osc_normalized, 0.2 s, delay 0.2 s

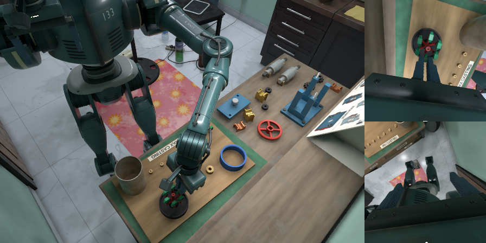R 246 -109 420, 0 0 -100, 0 -100 0, 110. L 584 82 107, 3 -15 -99, -98 -21 0, 8. Base. Camera 842 -41 808, -54 26 -80, 43 90 1

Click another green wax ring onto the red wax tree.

[0.000, 0.000, 0.000, 0.000, 0.000, 0.000, -1.00, 0.000, 0.001, 0.003, 0.000, 0.000, 0.000, 0.78, 0.000, 0.000, 0.000]
